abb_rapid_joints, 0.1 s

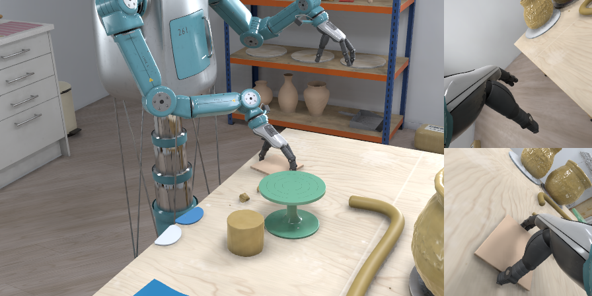R joints 20 2 -49 77 -20 -72 70, 443 -48 846, 1 1 -100, 96 -29 1, 96, tips 15 -17 118, 21 113 119, 4 115 118. L joints 19 36 0 112 34 -88 13, 474 357 1080, 0 0 -100, -100 0 0, 96, tips 15 12 123, 21 -106 124, 4 -106 125. Torso joints 463. Camera 1134 -1548 1664, -46 78 -41, 87 49 -4
T_ROB_R: MoveAbsJ [19.7,2.3,-49.2,77.1,-19.9,-71.9,70.4], vmax, fine, tool0;
T_ROB_R: g_MoveTo 96.0;
T_ROB_R: Set_thumb [14.9,-17.2,118.4];
T_ROB_R: Set_index [21.0,113.0,118.6];
T_ROB_R: Set_middle [4.1,115.1,117.6];
T_ROB_L: MoveAbsJ [18.8,36.0,-0.1,111.9,33.5,-87.9,12.8], vmax, fine, tool0;
T_ROB_L: g_MoveTo 96.0;
T_ROB_L: Set_thumb [15.1,11.9,123.1];
T_ROB_L: Set_index [21.2,-105.6,124.3];
T_ROB_L: Set_middle [4.1,-106.1,125.3];
Set_torso [462.9];

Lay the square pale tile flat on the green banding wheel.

T_ROB_R: MoveAbsJ [19.8,2.2,-49.2,76.7,-19.8,-71.6,70.4], vmax, fine, tool0;
T_ROB_R: Set_thumb [17.0,14.5,125.4];
T_ROB_R: Set_index [20.0,90.0,124.7];
T_ROB_R: Set_middle [4.1,106.5,119.9];
T_ROB_L: MoveAbsJ [18.9,36.0,-0.2,111.8,33.5,-87.9,12.8], vmax, fine, tool0;
